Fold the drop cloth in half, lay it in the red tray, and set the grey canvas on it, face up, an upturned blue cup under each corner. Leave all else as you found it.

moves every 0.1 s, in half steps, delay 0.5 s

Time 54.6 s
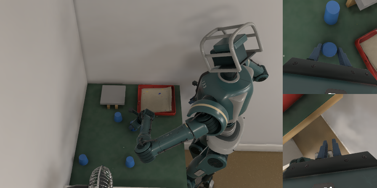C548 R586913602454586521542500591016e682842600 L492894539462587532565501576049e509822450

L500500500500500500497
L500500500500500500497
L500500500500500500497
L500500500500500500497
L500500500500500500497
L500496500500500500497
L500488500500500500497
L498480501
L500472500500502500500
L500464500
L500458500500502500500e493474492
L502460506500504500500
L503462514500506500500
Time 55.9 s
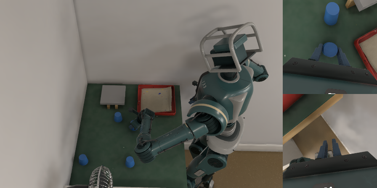C548 R586913602454586521542500591016e682842600 L492892539462587532565501576046e509821449

L508466531500508500500
L513470553500510500500
L516476567500510500500
L517486569500508500497e486500562
L518494566500510500497
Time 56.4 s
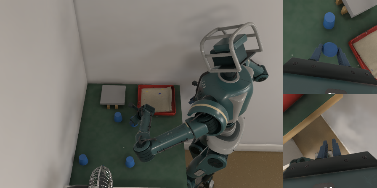C548 R586913602454586521542500591016e682842600 L492883540462586533568501574046e508816448

L517498564500512500497
L519498563500512500497
L518500562502510499497
L516500560503512501500e498500555
L517502562500512500497
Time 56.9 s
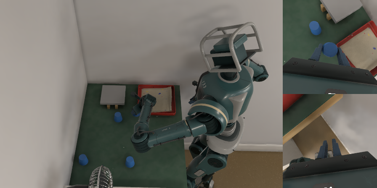C548 R586913602454586521542500591016e682842599 L496876555465587536573501568046e504815459

L517500564500512500497
L519500563500512500497
L518502562500512500497
L518502562500512500497
L518502562503510501497
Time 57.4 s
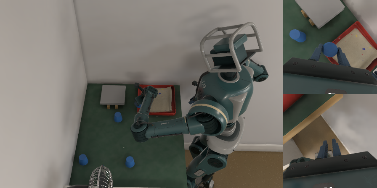C548 R586913602454586521542500591016e682842599 L501876572469586540580501559046e503817474

L517502558502510499497e514496550
L516504556500510500497
L517508558500510500497
L519520557500508500497
L514530555501506502497
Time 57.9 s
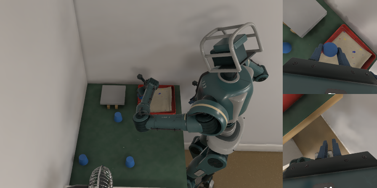C548 R586913602454586521542500591016e682842600 L506877589474587543586501550046e506818490

L510540541501506502497
L506542521500504500497
L500538506
L500534500
L500528500
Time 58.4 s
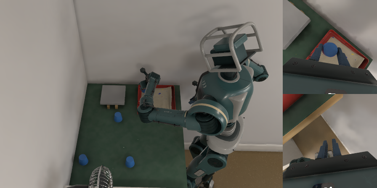C548 R586913602454586521542500591016e682842599 L510880604478587545590501543046e511818504

L499522498
L499512498
L500504500
L500502500
hold
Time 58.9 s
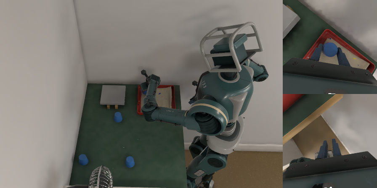C548 R586913602454586521542500591016e682842599 L512890608479587545591501541046e516824510

hold
L500500500500500500516
hold
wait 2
L500500500
hold
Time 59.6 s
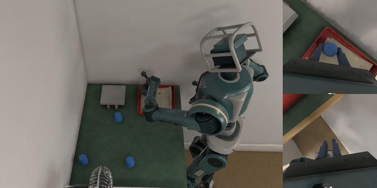C548 R586913602454586521542500591016e682842599 L512893608478586545591501541046e517825510

hold
L500490500
L501476497e488484496
L501462497
L501454493
L497448488500498500500
L487452477500494500503
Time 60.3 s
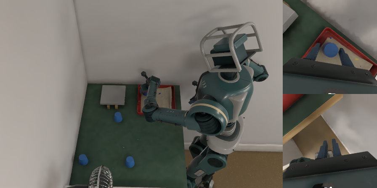C548 R586913602454586521542500591016e682842599 L512892608478587545591501541062e517825510

L463460463500488500500
L444472447500484500500e472478451
L438482439500480500500
L445492438500480500504
L450500434500480500500
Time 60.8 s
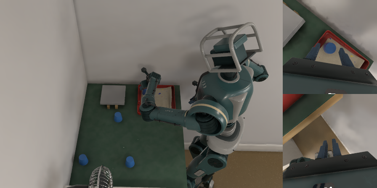C548 R586913602454586521542500591016e682842600 L511881606478586545591501542064e513820508

L451500433500480500500
L450500430499480498500e485492441
L449502428499480498504
L450500430500480500500
L453500431500480500500
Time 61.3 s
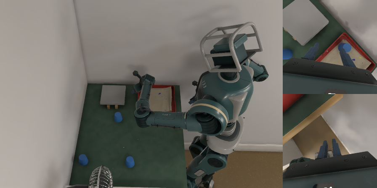C548 R586913602454586521542500591016e682842599 L497876591471586541583501556069e507816495

L453500433500480500500
L453504437500482500500e496492454
L452516440500484500500
L454532445498488501500
L462550459498492501500
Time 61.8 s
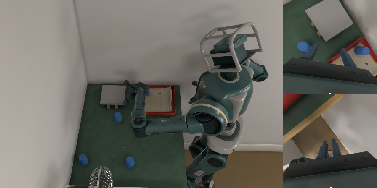C548 R586913602454586521542500591016e682842599 L484875573464586535571501570073e503815480

L471558477500494500500
L484558492
L492550501500500500503
L495536504
L500526504500500500496
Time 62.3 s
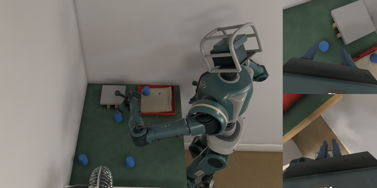C548 R586913602454586521542500591016e682842600 L472880557459586530560501580073e503815467

hold
L501504502
hold
hold
hold
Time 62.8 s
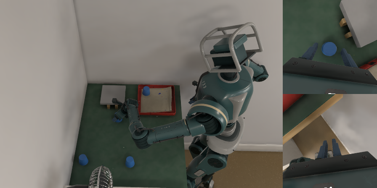C548 R586913602454586521542500591016e682842600 L468893555459587529559501581076e505822468

hold
L500500500500500500497
hold
L500500500500500500497
hold
L500500500500500500497
hold
L500500500500500500497
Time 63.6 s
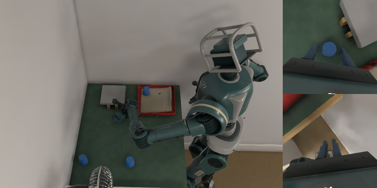C548 R586913602454586521542500591016e682842600 L468894556459587529559501581069e506823469

hold
L500500500500500500497
hold
L499500498500500500497
hold
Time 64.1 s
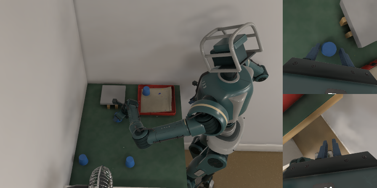C548 R586913602454586521542500591016e682842600 L468894556459587529559501581060e506823469

L500500500500500500497
hold
L500500500500500500497
hold
L500500500500500500497
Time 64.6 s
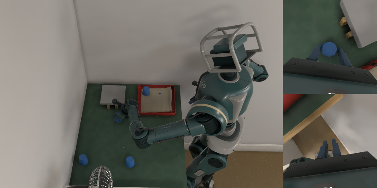C548 R586913602454586521542500591016e682842600 L468894556459587529559501581054e506823469

hold
L500500500500500500497
hold
L500500500500500500497
L500500500500500500497
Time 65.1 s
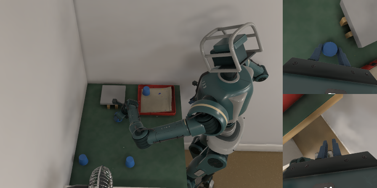C548 R586913602454586521542500591016e682842600 L468894556459587529559501581045e506823469

L500500500500500500497
L500500500500500500497
L500500500500500500497
L500500500500500500497
L500500500500500500497
L500496500500500500497e496492502
L500488500500500500497
L498478501500500500497
L500470500500502500500
L501462502500504500500
L501456502500504500497
L504456505500506500497
L512462508500508500500
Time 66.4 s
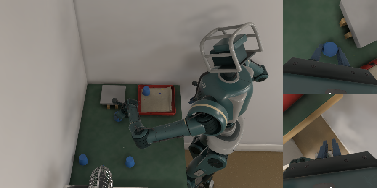C548 R586913602454586521542500591016e682842600 L468892556459586529559501581045e505821469

L525466520500510500497
L547468535500512500497e494484517
L560474547500512500500
L563482550500512500500
L563492548500514500500
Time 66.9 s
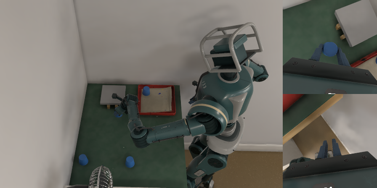C548 R586913602454586521542500591016e682842600 L469882556460586531562501578045e504817467

L561498544500516500500
L560500541500516500497
L560500542500516500497e502500536
L559500545500516500497
L558500543500516500497
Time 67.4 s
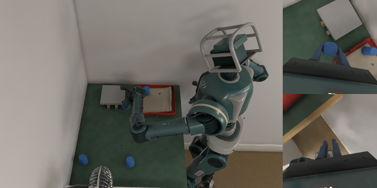C548 R586913602454586521542500591016e682842600 L482875567463586535570501571045e503814471

L558502543500514500500
L558502543500514500497
L560502542500516500497
L560502542500516500497e511500543
L560500542500516500497
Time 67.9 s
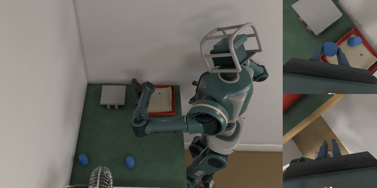C548 R586913602454586521542500591016e682842600 L498875578469586540580501560045e503816481

L558500543500516500497
L555504540499516498500
L555504540502516499497
L555506540502514499497
L557512539500512500500
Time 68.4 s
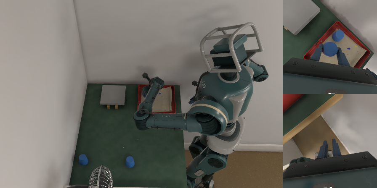C548 R586913602454586521542500591016e682842600 L515876590475586544588501548045e506818492

L557524539500510500500e530510548
L550536538500508500497
L537540528500506500497
L520542513500504500497
L508538503502502499497
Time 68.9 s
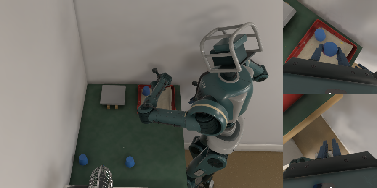C548 R586913602454586521542500591016e682842600 L530877601481586547593501535045e511819504

L502536499500502500497
L500530500
L500520500500500500497
L500512500
hold
